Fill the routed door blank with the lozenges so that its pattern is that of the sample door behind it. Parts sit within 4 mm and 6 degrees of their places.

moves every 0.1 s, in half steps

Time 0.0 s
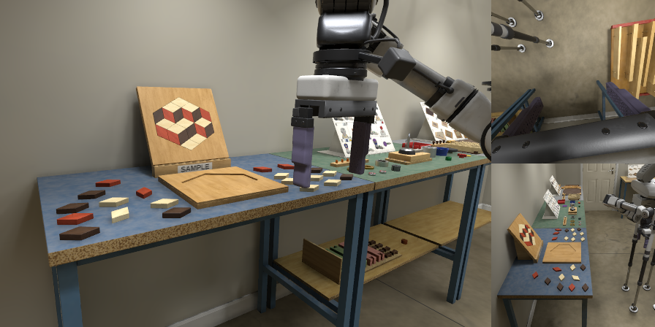C513 R533532355500600500423500437110e565474439

hold
B501501500
B504505499
B509511498
B514517496
B519522496
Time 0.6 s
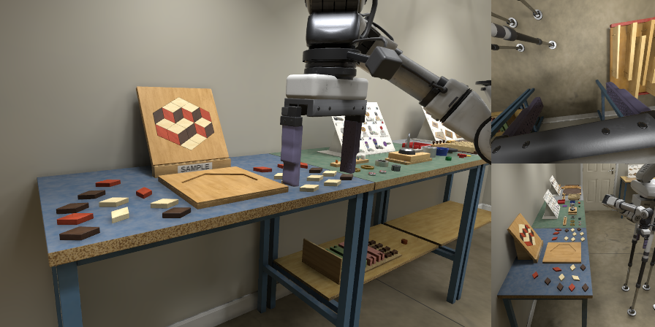C513 R528532356500600500422500437110e560474440

B523527495
B527531494
B530535492
B533538492
B536541492
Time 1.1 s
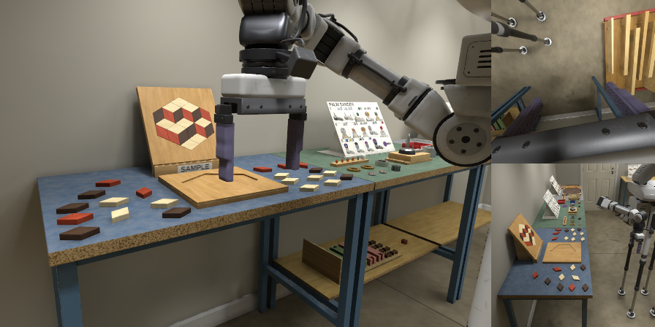C513 R507532360500600500421500439110e541474443

B538543491
B539545491
B539546491
B539546491
B539545490
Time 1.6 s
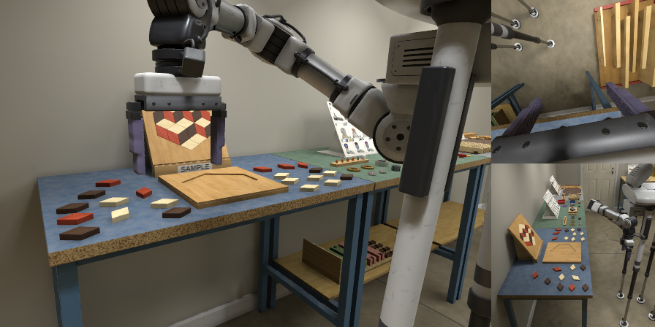C513 R477532366500600500419500441110e514474448

B538543491
B536541492
B533539492
B530536492
B527532493
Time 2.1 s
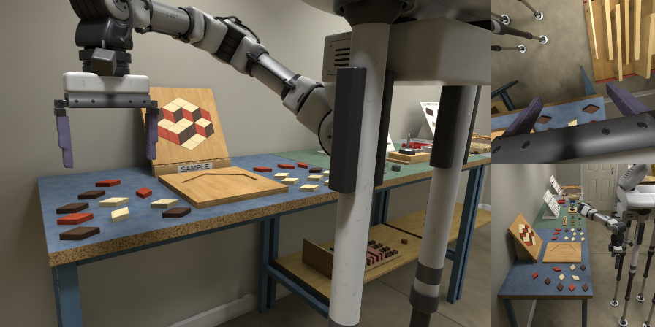C513 R450532373500600500417500444110e490474454

B524527495
B520522496
B515517497
B510512497
B505506499
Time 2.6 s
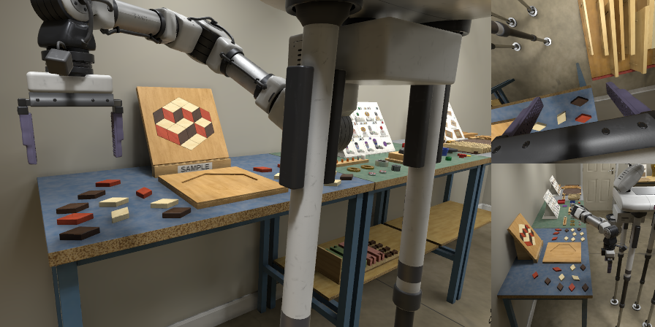C513 R436532376500600500417500445110e477474457

hold
hold
hold
hold
R498502504500500500460
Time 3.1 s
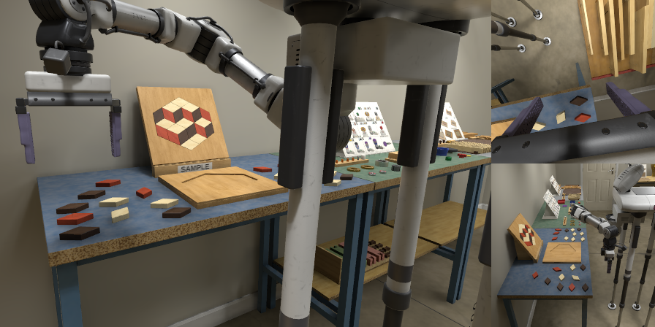C513 R436532376500600500417500445110e477474457

R498510524500500500460e496530525
R495522551500502500460e491562549
R491536579500506500500e493594572
R491544593500508500460e508590577
R490548599500510500471e528568575
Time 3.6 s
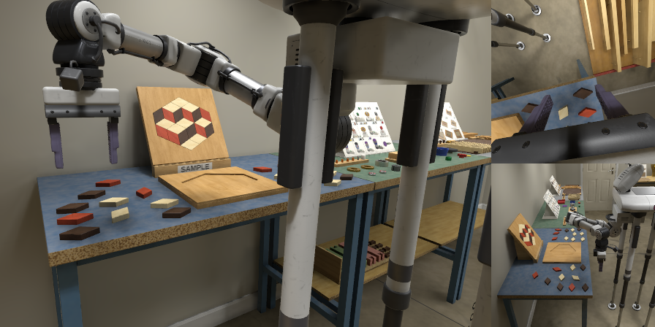C513 R434538390500600500415500447070e476489470

R489548600500512500500
R489550600500512500500
R490554599500510500500
R489558597501510499500e553516549
R491562593501510499500
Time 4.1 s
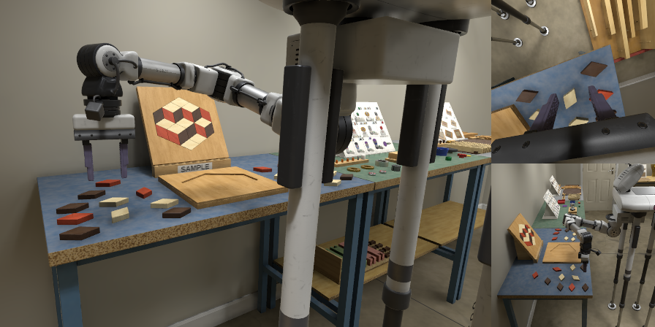C513 R432551415500600500410500456052e488498486

R491564582501510501500
R492564568500510500500
R494556546
R498546527500504500500
R500528508
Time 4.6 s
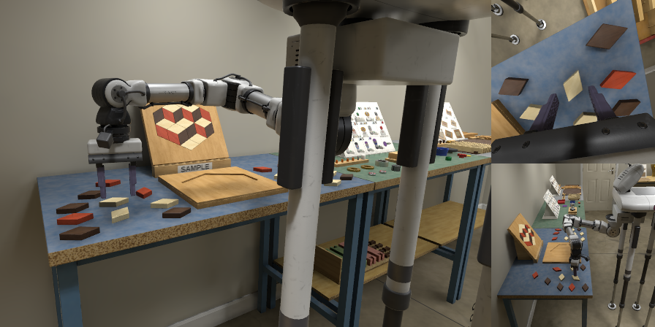C513 R430566430501600500408500462052e496505492

R500510503
hold
hold
hold
R499520501500498500500
R498540504501496501500
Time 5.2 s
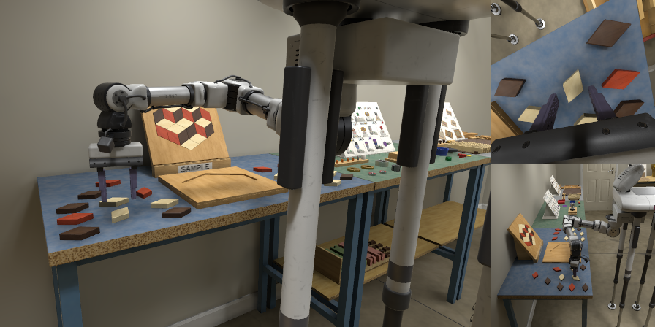C513 R430568430500600500408500462052e496506493

R498544504
R499532501500498500495
R500520500
R500514500
R500508500
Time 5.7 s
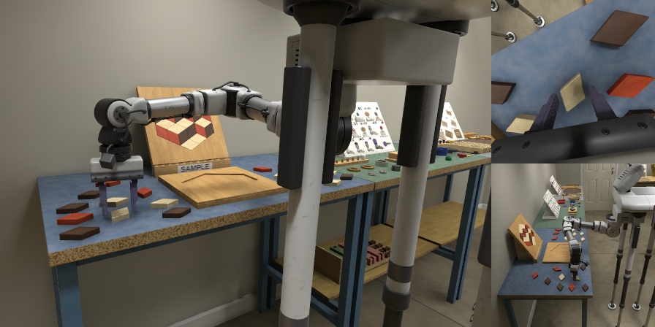C513 R430576431500600500408500460048e495510493

hold
hold
R500500500500500500460
R500500500500500500460
R500500500500500500490
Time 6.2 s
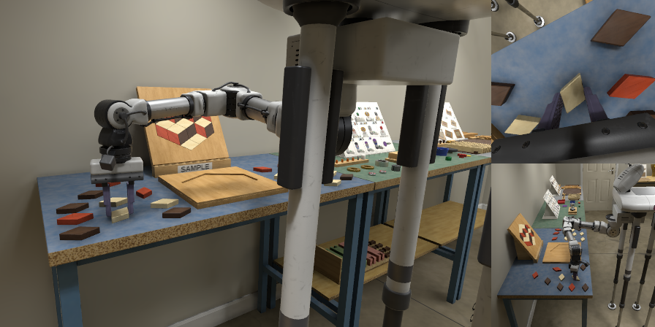C513 R430577431500600500408500460037e495510493

R500500500500500500490
R500496500500500500490
R500480500
R501460504500502500500
R511440520500510500500
R521430540500518500500
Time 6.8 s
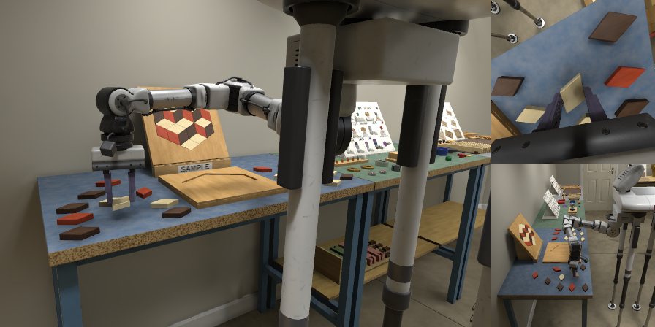C513 R431568433500600500407500464037e497506493

R535444568500524500500
R543466588500528500500
R550486601500528500500
R551494603500528500500
R551498603500528497500
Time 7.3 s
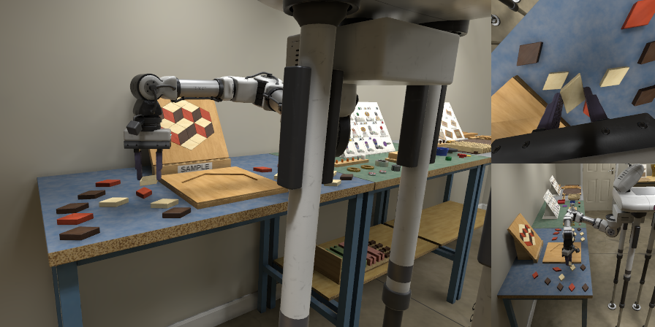C513 R443561456499600500401499487037e519502501

R551500603500528497500
R550500604500528500500
R551500603500528500500
R551500603501526499500
R551500603501526499500
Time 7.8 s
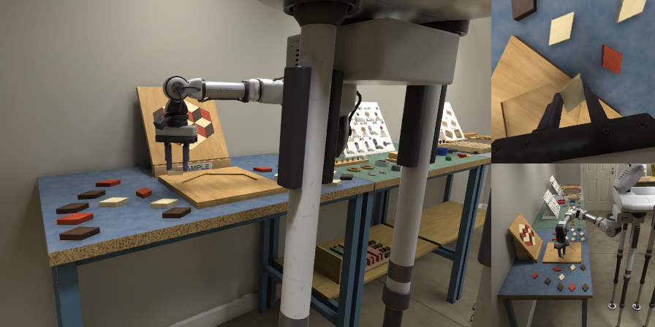C513 R456561482500600500401500511037e541503504

R550500604500528500500
R551500603500528500500
R551502603500528500500
R550504601501528499500
R547510595501526499500
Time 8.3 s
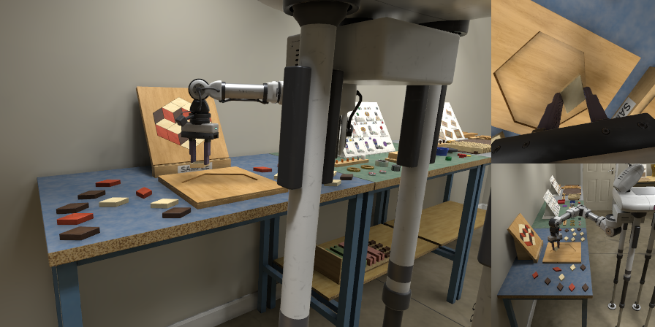C513 R468561508500600500406500535037e558504503

R542516587503522500500
R530524562501516501500
R518528538500512500500
R508522517
hold
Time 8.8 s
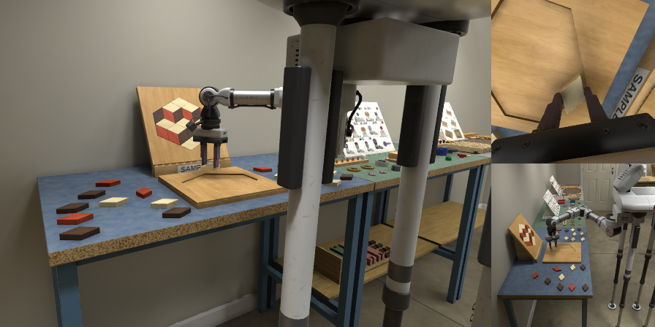C513 R474567520500600500411500545037e563507503

hold
hold
hold
R492506500
R484514501500498500500
R486518502
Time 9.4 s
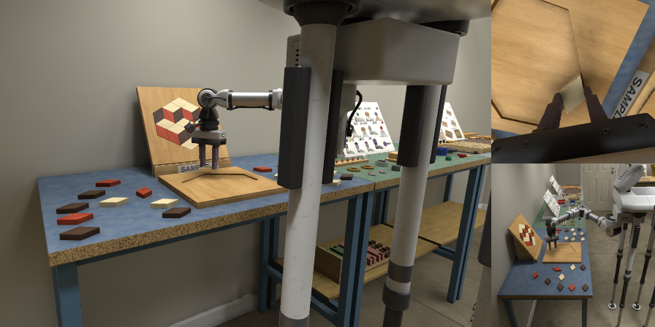C513 R472569520500600500410500544037e561508503

R493518501
R499516501
R500516500
R500514500
R501512499
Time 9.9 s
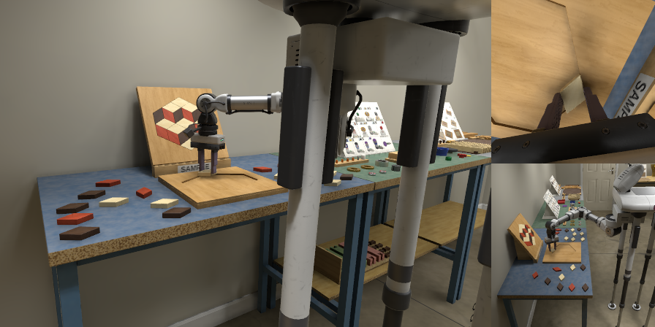C513 R472572520500600500410500544037e561510504

R500510500
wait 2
R500500500
hold
R500500500500500500514
R500500500500500500506
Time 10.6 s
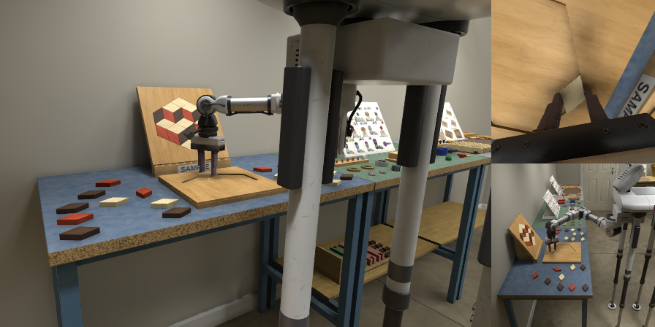C513 R472573520500600500410500544037e561511504

hold
hold
R500490500
R500472500
R491456487500500500509
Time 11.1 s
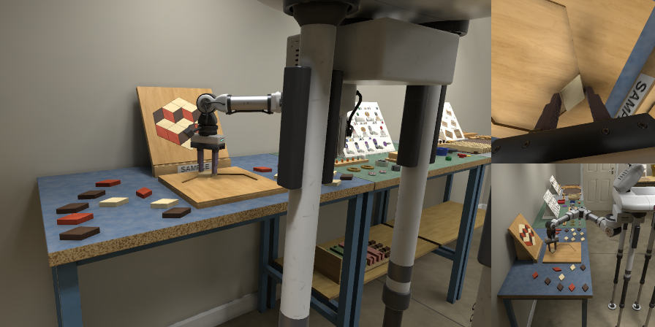C513 R472571520500600500410500544043e561509503

R472450463
R452458439
R437476422
R431490414
R430498412
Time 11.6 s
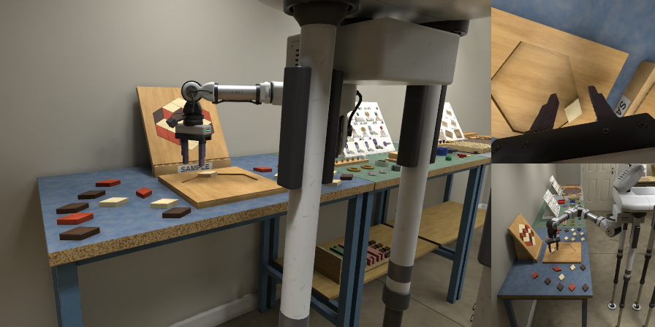C513 R460563505500600500410500544052e550504504

R430500412
R430500412
R428500414
R428500414
R430500412e417504490
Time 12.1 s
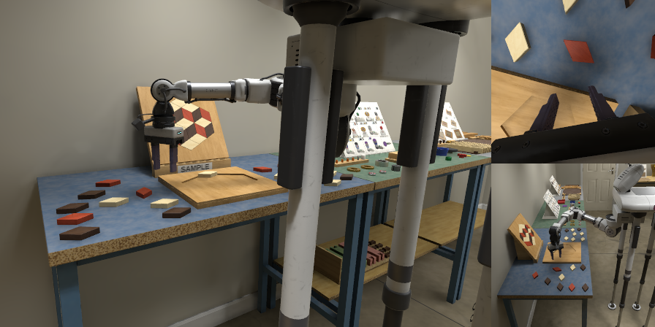C513 R442563483500600500410500544052e530502504

R430500412
R430502412
R430504412
R434510417
R439520425
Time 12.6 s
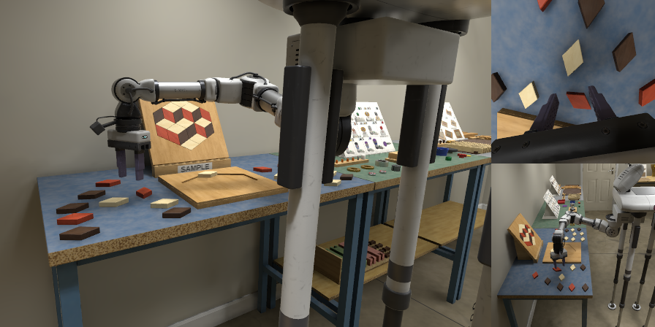C513 R424564461501600500410500544052e507503497

R453530443
R472536463
R488530484
R495516494
hold
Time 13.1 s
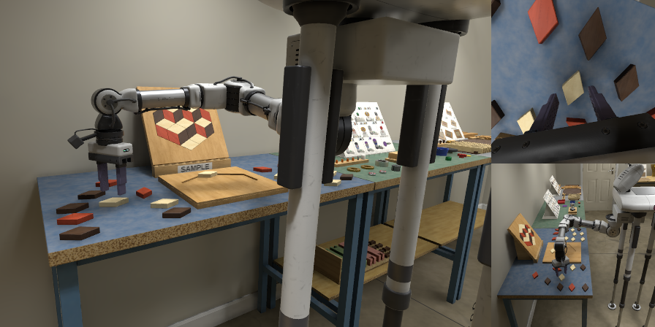C513 R417570452500600500410500544052e498506494

R500500500
hold
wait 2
R501518501500498500500
R500534503500498500495
R500536503500498500500
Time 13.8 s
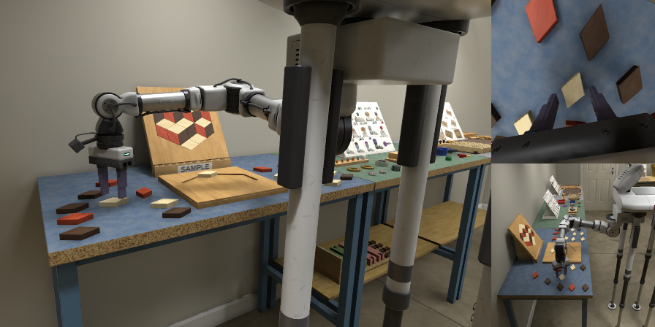C513 R418574453500600500410500543052e498508494

R499520501
R500508500
hold
hold
R500500500500500500460
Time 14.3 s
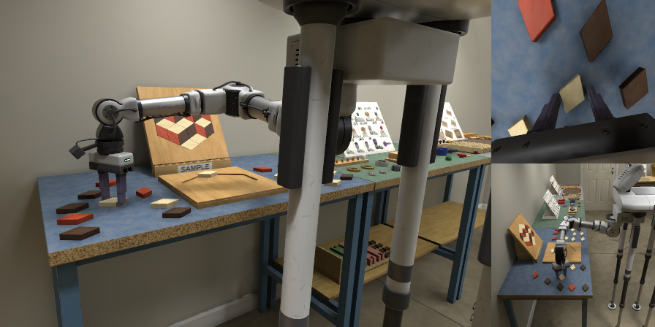C513 R417576453500600500410500543047e497509494

R500500500500500500460
R500500500500500500490
R500500500500500500490
R500490500500500500490
R500472500
R508448509
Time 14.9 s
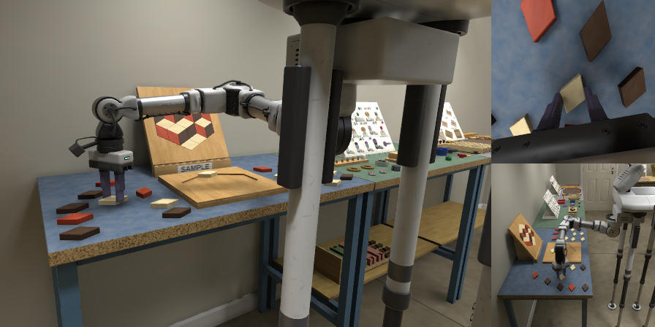C513 R417574453500600500410500543037e498508494

R523432525
R541434547
R560454567
R572476581
R574492586
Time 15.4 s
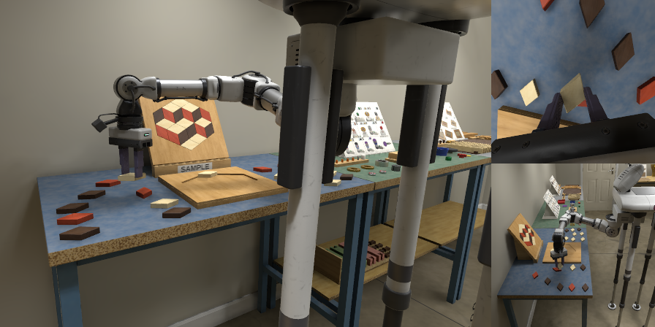C513 R429561466500600500410499543037e513501499

R574498586
R574500586
R576500588
R576502588500502500500
R576502588
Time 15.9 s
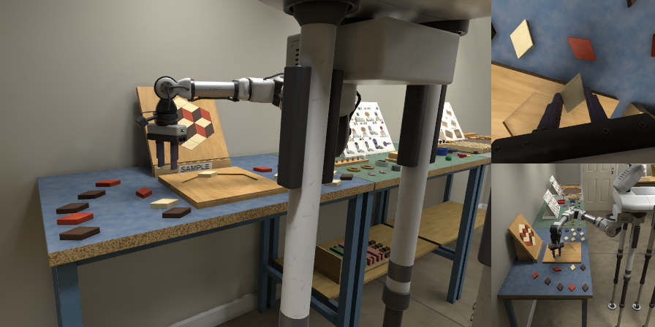C513 R448561487500600500410500543037e537502504

R576502588
R572508584
R566516578
R554526562
R535534541
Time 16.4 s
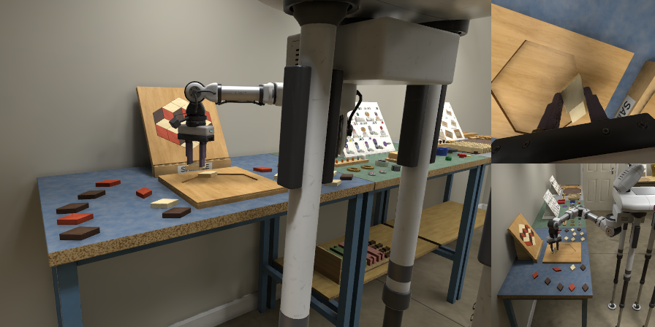C513 R465564507499600500410500544037e556505504

R516530520
R504516507
hold
hold
R500508500
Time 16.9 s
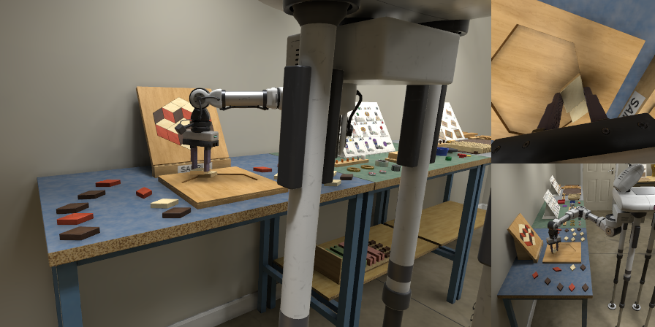C513 R467568510500600500410500544037e557507504

R500516500
R500520500
R500518500
R500516500
R500514500
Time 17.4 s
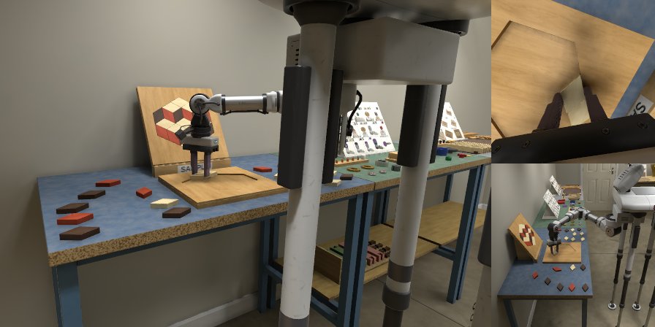C513 R467573510500600500410500544037e557509504

R500508500
R500504500
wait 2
R500502500500502500514
R500502500500502500506
R500502500500500500500
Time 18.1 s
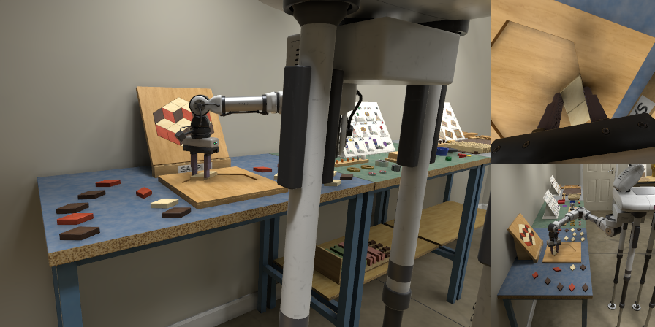C513 R467573510500600500410500545040e557510504

hold
R500490500
R500470500
R515454505500508500509
R545450513500522500500
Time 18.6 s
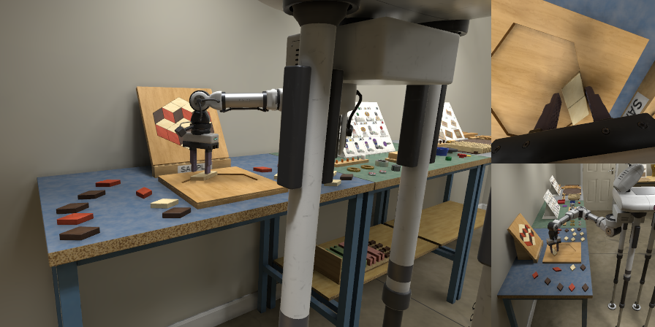C513 R468569510500600500411500546043e558507504

R576460523500532500500
R594476531500538500500
R602490534500538500500e590500468
R605498534499540499500
R605500534499540499500
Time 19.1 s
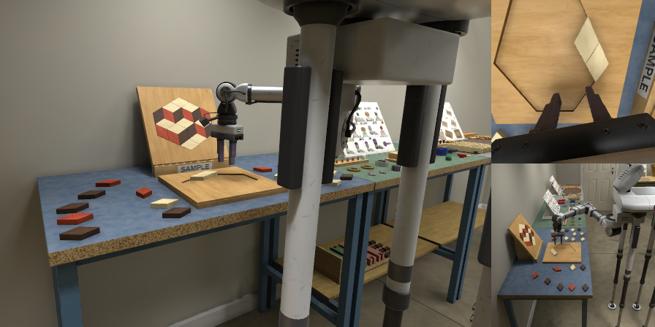C513 R490563517500600500429500571043e579505497

R605500534500540500500
R606500533500538500500
R606500533500538500500
R605500534499538499500
R605504534500538500500
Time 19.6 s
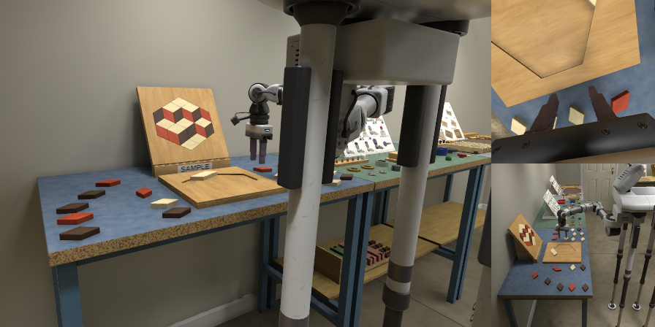C513 R517563526500600500458500591052e598505484

R601512532500538500500
R594522531500536500500
R571532524499530499500
R545538516499522499500
R521532508501512499500
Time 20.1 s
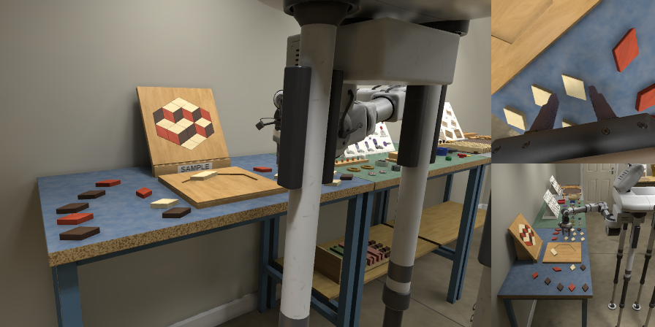C513 R537569532500600499484500599052e608507476

R507518502
hold
R500500500500500500500
hold
R499500501
R496506501
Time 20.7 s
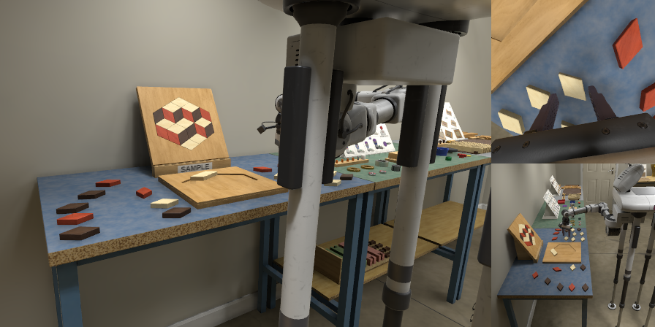C513 R538571533500600500486500599052e608508475

R493512501
R493520501
R497522500500500500495
R500520500
R500516500
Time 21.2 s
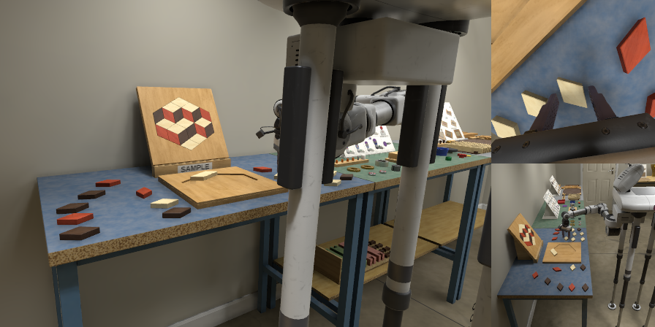C513 R537576533500600500486500599048e608510476

hold
hold
R500500500
R500500500500500500460
R500500500500500500460
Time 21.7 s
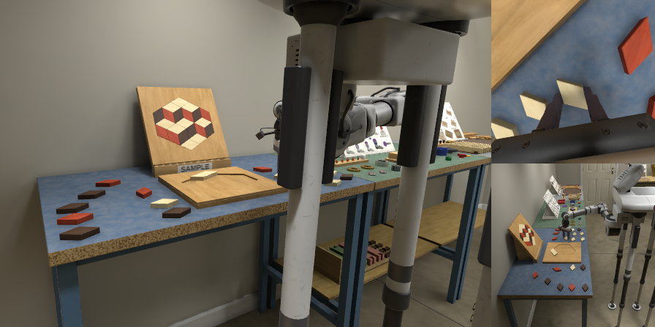C513 R537576533500600500486500599037e608511476

R500500500500500500490
R500500500500500500490
R500490500500500500490
R500472500
R489448497
R465430492
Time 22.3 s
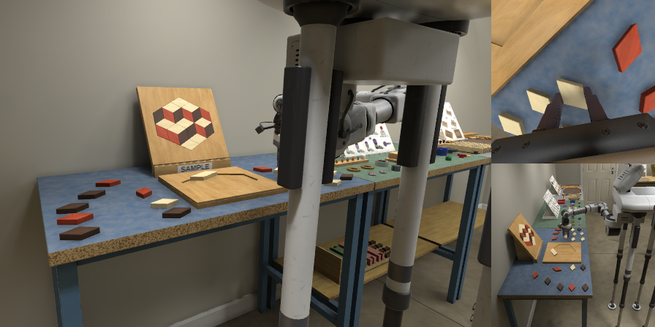C513 R536569532500600500486500599037e607508476

R434434485500502500500
R407454479500504500500
R389478474500504500500
R384492474500504500500
R382498473499504501500
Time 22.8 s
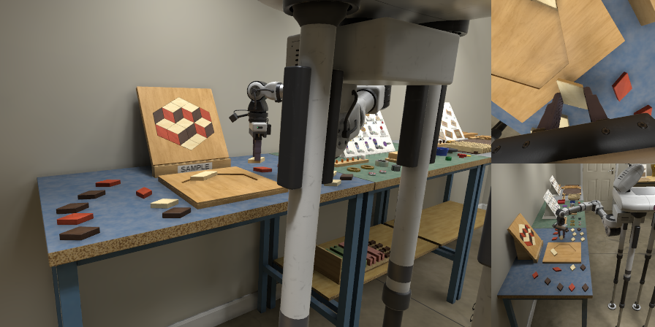C513 R511561527500600500490500599037e594501486

R382502473499504501500
R386508474500504500500
R393516476500504500500
R414526481
R445534488501502501500
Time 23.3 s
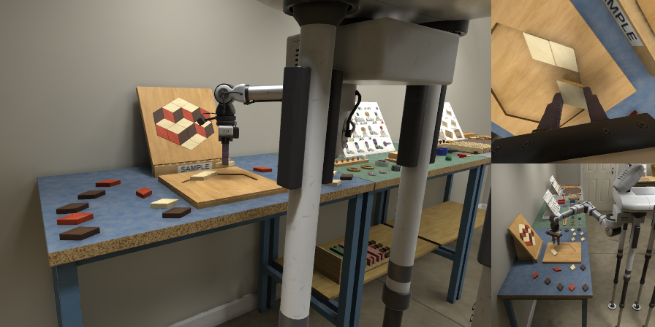C513 R485565521501600500492500600037e574501498

R473530495
R490516498
hold
R500500500
hold
R500502500
R500508500
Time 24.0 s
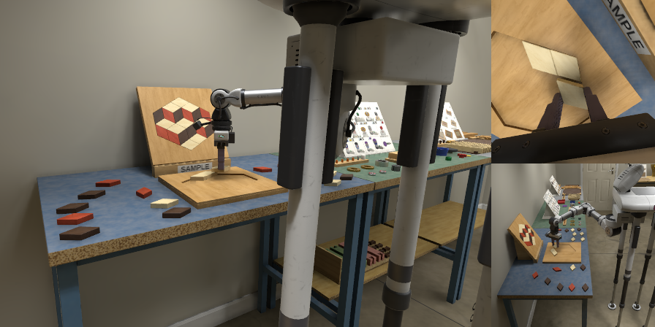C513 R483568521500600500493500600037e571503499

R501514499
R501518499
R500518500
R500518500
R500514500
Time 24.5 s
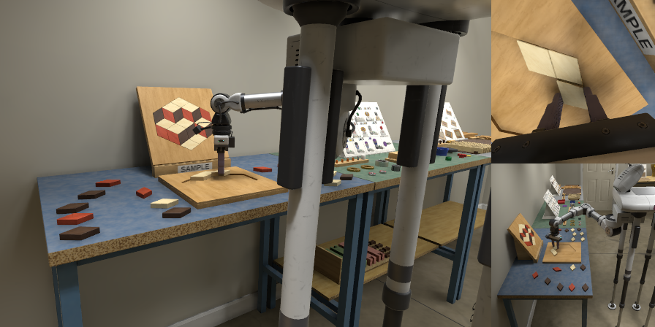C513 R483572521500600500493500600037e571505500

R500508500
hold
R500502500
hold
hold
R500502500500500500515
R500502500500500500506
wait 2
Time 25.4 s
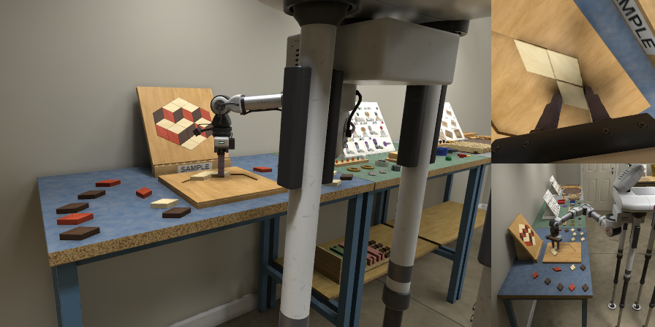C513 R483573521500600500493500600043e571505500

hold
hold
R500488500
R500470500e501494499
R512456510500498500509
R534452531500492500500
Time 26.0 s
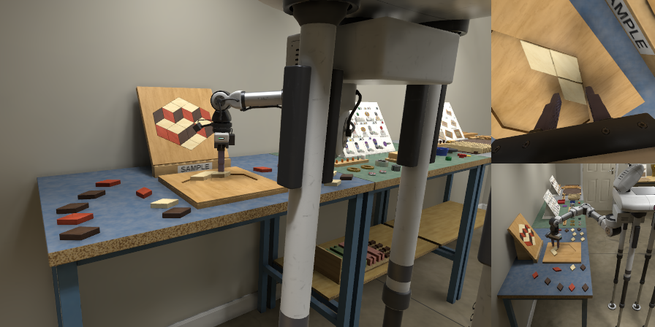C513 R484569521500600500492500600043e572504499

R556458555500488500500
R571474568500484500500
R579490574500484500500
R582498577500484500500
R582500577500484500500
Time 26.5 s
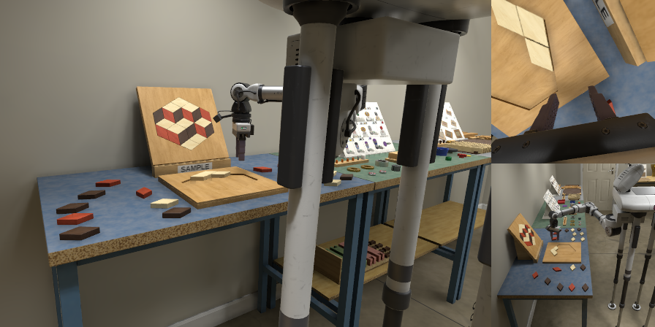C513 R501563537500600500480500598052e581504495

R582504577500484500500
R578512572500484500500
R570524566501486499500
R552532550501488499500
R531538531501492499500
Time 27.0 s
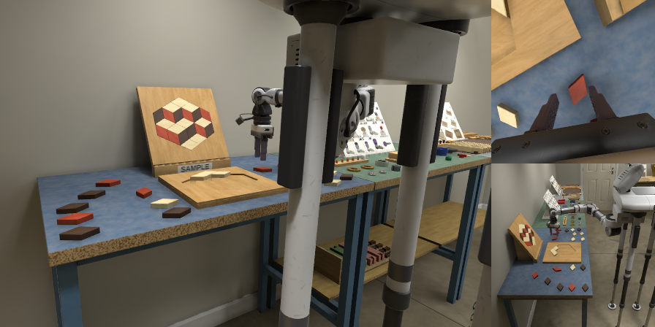C513 R519567554500600500467500595052e586508493

R515532513500494500500
R505516506
hold
hold
hold
R499514501
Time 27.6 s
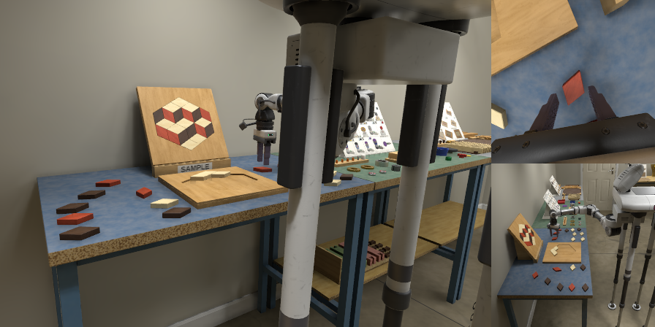C513 R521571556500600500465500594052e587510493

R499528501500500500495
R499530501
R500518500
R500508500
hold
